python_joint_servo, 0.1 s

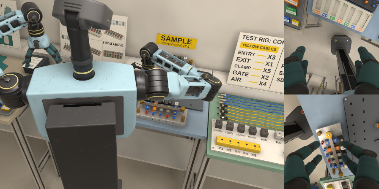R joints 33 64 -38 128 -109 101 -94, 374 -258 152, 0 0 -100, 82 -57 0, 48, tips 19 -33 131, 19 31 131, -19 31 131, -19 -31 131. L joints 104 60 -78 124 -70 106 -23, 362 204 341, 0 0 -100, 0 -100 0, 112, tips 19 66 131, 19 -66 131, -19 -66 131, -19 66 131. Torso joints 797. Base. Camera -620 -89 992, 75 -11 -66, -11 -99 4
right.servo_j([0.582, 1.119, -0.669, 2.232, -1.896, 1.765, -1.639])
right.gripper.move(0.048)
right.move_thumb(0.019, -0.033, 0.131)
right.move_index(0.019, 0.031, 0.131)
right.move_middle(-0.019, 0.031, 0.131)
right.move_ring(-0.019, -0.031, 0.131)
left.servo_j([1.818, 1.054, -1.353, 2.165, -1.217, 1.853, -0.395])
left.gripper.move(0.112)
left.move_thumb(0.019, 0.066, 0.131)
left.move_index(0.019, -0.066, 0.131)
left.move_middle(-0.019, -0.066, 0.131)
left.move_ring(-0.019, 0.066, 0.131)
torso.move(0.797)
base.move(0.000, 0.000, 0.000)

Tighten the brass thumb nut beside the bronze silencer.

right.servo_j([0.619, 1.102, -0.660, 2.215, -1.873, 1.804, -1.643])
right.gripper.move(0.060)
right.move_thumb(0.019, -0.038, 0.131)
right.move_index(0.019, 0.038, 0.131)
right.move_middle(-0.019, 0.038, 0.131)
right.move_ring(-0.019, -0.038, 0.131)
